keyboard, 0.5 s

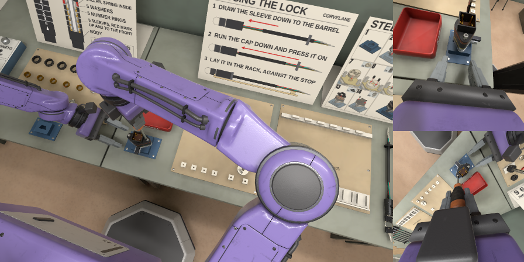R -155 551 249, -2 100 0, -71 -1 71, 30. L -249 753 276, 74 64 -21, -27 0 -96, 50. Base. Camera 787, 0 93 36, 100 0 0

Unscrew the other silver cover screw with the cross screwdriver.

R> f1 w1 e65 x30
